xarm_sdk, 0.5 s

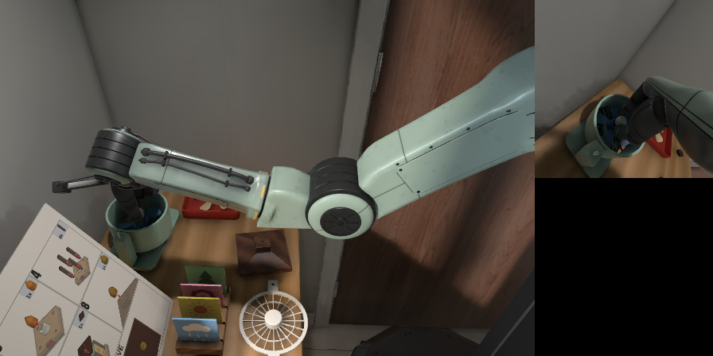R 763 -163 835, 2 1 -100, 22 -98 -1, 7, tips 19 36 148, 21 73 150, 9 53 78, -14 51 69. Base. Camera 468 411 1426, 3 -76 -65, -100 -4 0
arm.set_servo_cartesian([763.1, -163.2, 835.0, -179.5, -1.0, 12.6])
arm.set_gripper_position(55)
arm.move_thumb(18.8, 36.4, 148.4)
arm.move_index(21.5, 72.7, 150.0)
arm.move_middle(8.5, 53.2, 78.0)
arm.move_ring(-13.7, 50.7, 68.9)
base.move(0.0, 0.0, 0.0)

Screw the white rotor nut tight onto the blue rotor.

arm.set_servo_cartesian([764.0, -163.2, 835.7, -179.5, -1.1, 11.0])
arm.set_gripper_position(78)
arm.move_thumb(18.5, 34.0, 148.6)
arm.move_index(21.3, 74.9, 150.2)
arm.move_middle(8.5, 53.0, 78.2)
arm.move_ring(-13.6, 50.3, 69.4)
